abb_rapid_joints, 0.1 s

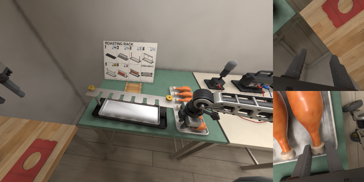R joints 59 69 -87 125 -115 76 160, 317 -264 32, 0 0 -100, -98 18 0, 26. L joints 68 83 -51 104 -88 107 -132, 367 437 252, 0 0 -100, -46 89 0, 45. Torso joints 490. Base. Head -4 46. Camera 120 -6 504, 69 -5 -72, -7 -100 0
T_ROB_R: MoveAbsJ [58.8,68.8,-86.6,125.3,-114.7,75.9,159.6], vmax, fine, tool0;
T_ROB_R: g_MoveTo 25.7;
T_ROB_L: MoveAbsJ [68.2,83.0,-51.4,104.3,-88.2,107.1,-131.6], vmax, fine, tool0;
T_ROB_L: g_MoveTo 45.5;
Set_torso [490.0];
Set_base [0.0,0.0,0.0];
Set_head [-4.0,45.9];

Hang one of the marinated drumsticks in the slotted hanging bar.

T_ROB_R: MoveAbsJ [59.0,68.9,-86.5,125.5,-114.5,76.1,159.6], vmax, fine, tool0;
T_ROB_R: g_MoveTo 22.7;
Set_base [0.1,0.0,0.0];
Set_head [-3.9,45.8];
